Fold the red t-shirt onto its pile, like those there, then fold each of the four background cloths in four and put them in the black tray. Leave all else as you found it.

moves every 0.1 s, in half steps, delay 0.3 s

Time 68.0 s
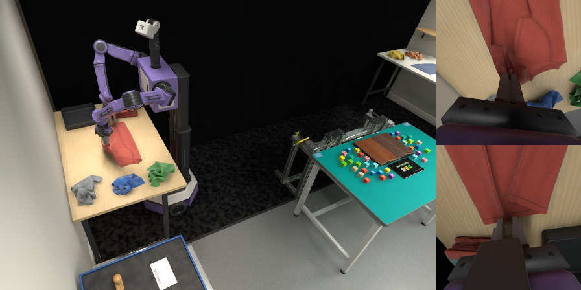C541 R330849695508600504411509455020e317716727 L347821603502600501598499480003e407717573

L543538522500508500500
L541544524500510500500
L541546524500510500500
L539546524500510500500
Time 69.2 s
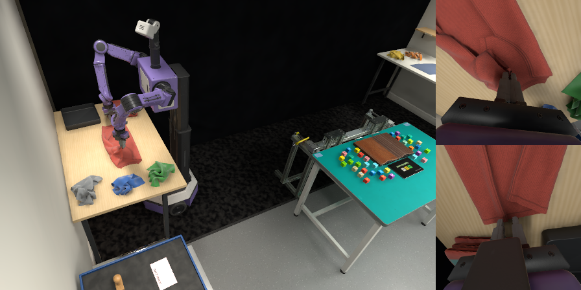C541 R330849695508600504411509455020e317716727 L368838615502600501593498464003e404723573

L529544513500508500500
L525540513500508500500
L519534511
L516530509500504500500
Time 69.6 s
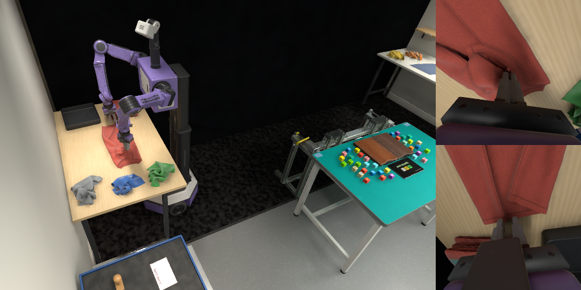C541 R330849695508600504411509455020e317716727 L373845617502600500592498460003e401727573

L510520504
hold
L502508500
hold
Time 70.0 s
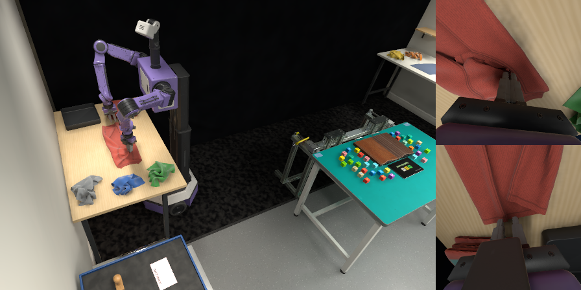C541 R330849695508600504411509455020e317716727 L376850619502600500590498457003e399731574

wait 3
R502506490498500502508
R505508478498500504500
R512510467496500508500
R514512461496500510500
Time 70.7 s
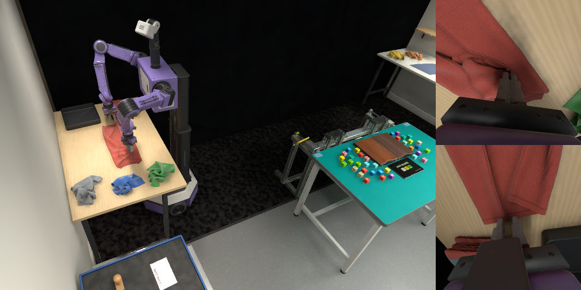C541 R330849695508600504411509455020e317716726 L377850619502600500590498457003e399731574

R514514461496500510500e521496443
R512518465496500508500
R511522471
R507524474
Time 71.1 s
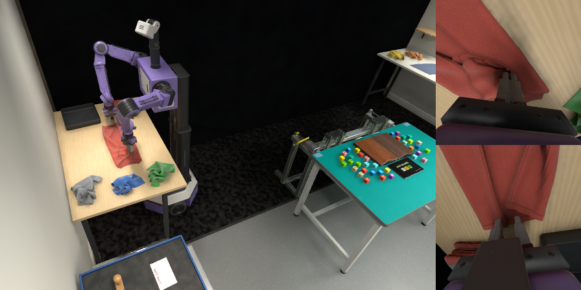C541 R331850690503600502411504455028e320715717 L377850619502600500590498457003e399731574

R505532476
R505540480
R503540486
R502536492
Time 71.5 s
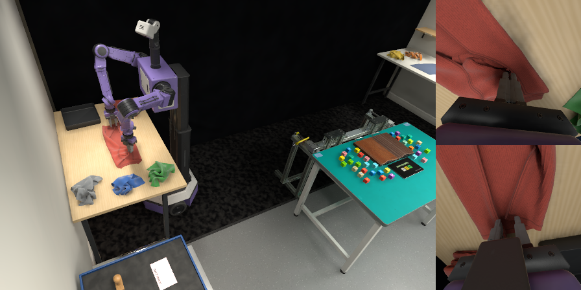C541 R333853684501600501411501455028e322718711 L377850619502600500590498457003e399731574

R502524496
hold
hold
hold
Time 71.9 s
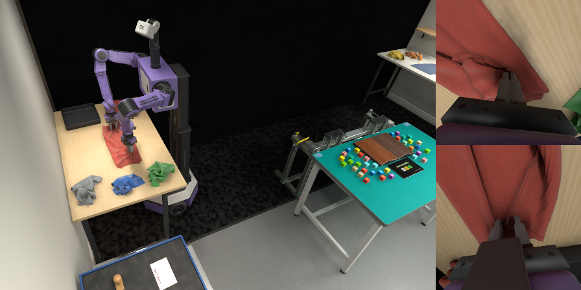C541 R334859682501600501411501455028e322723707 L377850619502600500590498457003e399731574

R500506500500500500492
hold
R500508500500500500492
hold
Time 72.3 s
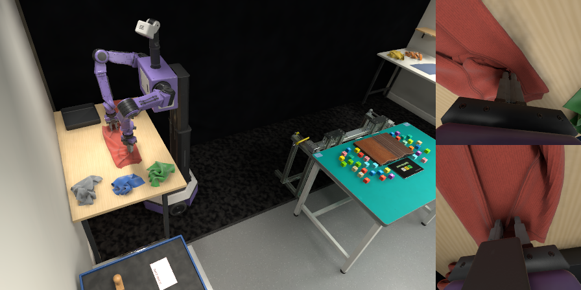C541 R334859682501600500411501455021e322723707 L377850619502600500590498457003e399731574

R502506502500500500495
R502506502
R500506502500500500497
R500508500
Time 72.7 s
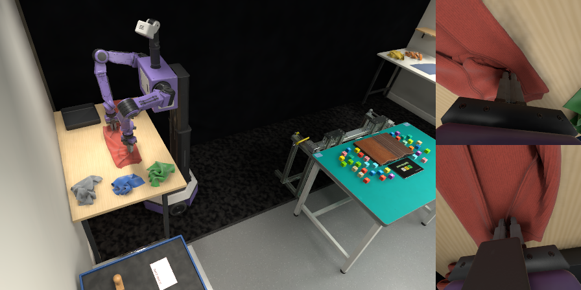C541 R334859682500600500411501455006e322723707 L377850619502600500590498457003e399731574

hold
hold
R500506500500500500497
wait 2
R496500502
R492492506
R486482507
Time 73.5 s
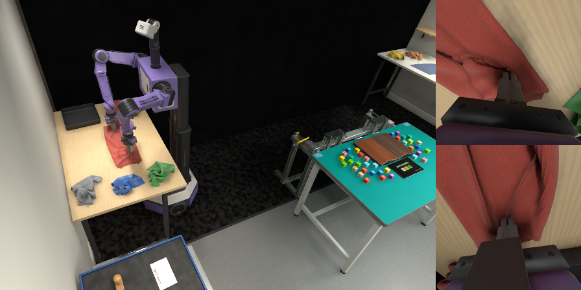C541 R334859682500600500411500455003e322723707 L377850619502600500590498457003e399731574

R482478509
R477478511
R475482515
R473486517
